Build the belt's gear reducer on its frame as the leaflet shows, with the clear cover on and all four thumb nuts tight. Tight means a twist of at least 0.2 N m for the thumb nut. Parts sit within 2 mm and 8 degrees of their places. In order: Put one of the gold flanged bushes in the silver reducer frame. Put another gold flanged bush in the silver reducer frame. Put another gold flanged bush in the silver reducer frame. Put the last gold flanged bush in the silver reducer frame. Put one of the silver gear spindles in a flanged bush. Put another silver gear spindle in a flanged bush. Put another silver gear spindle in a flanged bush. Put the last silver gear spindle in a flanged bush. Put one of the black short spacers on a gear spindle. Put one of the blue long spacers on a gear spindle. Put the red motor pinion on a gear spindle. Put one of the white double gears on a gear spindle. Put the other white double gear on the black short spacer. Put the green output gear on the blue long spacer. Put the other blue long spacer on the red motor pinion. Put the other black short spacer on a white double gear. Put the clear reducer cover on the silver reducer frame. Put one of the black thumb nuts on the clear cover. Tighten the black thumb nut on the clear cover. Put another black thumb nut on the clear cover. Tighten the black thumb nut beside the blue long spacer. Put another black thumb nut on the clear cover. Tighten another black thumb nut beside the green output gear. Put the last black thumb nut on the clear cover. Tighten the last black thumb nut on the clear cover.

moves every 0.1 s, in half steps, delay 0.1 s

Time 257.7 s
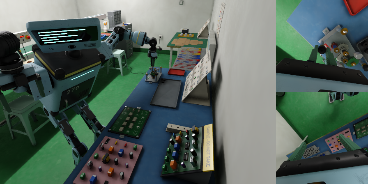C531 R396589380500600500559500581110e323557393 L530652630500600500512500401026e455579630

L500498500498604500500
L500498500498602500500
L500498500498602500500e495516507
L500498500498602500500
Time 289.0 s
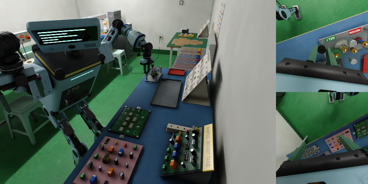C531 R396589380500600500559500581110e323557393 L515651586500600500578500563026e456563622

L502500502500560498500
L502500502500590498500e496526519
L502500502500602498500
L502500502500604498490
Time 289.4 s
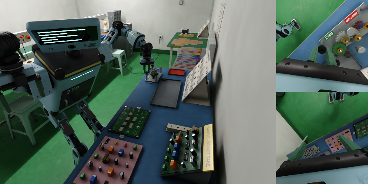C531 R396589380500600500559500581110e323557393 L515651586500600500600500509025e455568625

L502500502500604498500
L502500502500604498500e497524512
L502500502498604498500
L502500502498604498500
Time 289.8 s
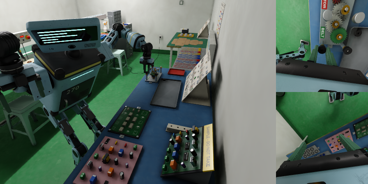C531 R396589380500600500559500581110e323557393 L515651586499600500577500436025e455572627

L502498502500604498500
L502498502500604498500e497520510
L502498502498604498500
L502498500498604498500
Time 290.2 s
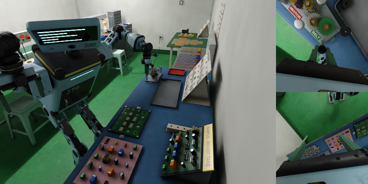C531 R396589380500600500559500581110e323557393 L515651586499600500510500400025e455576629

L502500500498604498500
L502500502498604498500e499518506
L502498502498602498500
L502498500498602500500
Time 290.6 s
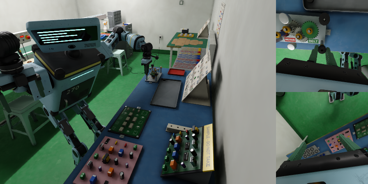C531 R396589380500600500559500581110e323557393 L515651586500600500437500422025e454579630

L502498500500604500500
L502498500498604500500e502516504
L502498502498602500500
L502498502500602500500
